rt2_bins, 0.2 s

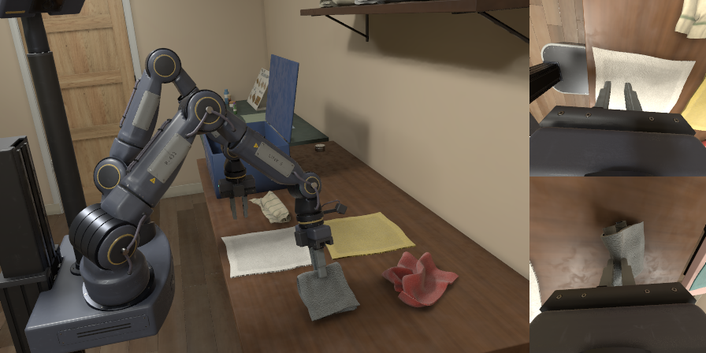R 542 -142 79, 5 -27 -96, 19 -94 28, 12. L 402 238 103, 0 0 -100, 100 0 0, 24. Base. Camera 231 -1137 711, 18 93 -33, 97 -21 -8

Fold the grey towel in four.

0 127 136 122 116 126 128 239 128 128 128 128 128 128 199 128 128 128
